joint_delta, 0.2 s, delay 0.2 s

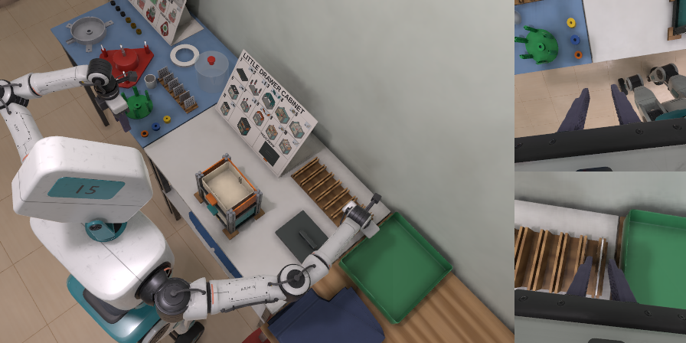R joints 80 43 -86 41 -97 56 10, 697 -492 56, 44 -9 -89, -19 -98 0, 32. L joints 122 75 -99 119 -71 105 36, 349 339 247, 0 0 -100, -18 -98 0, 44. Torso joints 345. Base. Camera 30 -464 1402, 37 26 -89, 65 -76 5

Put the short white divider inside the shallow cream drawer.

R494500500502499493503468 B500500500
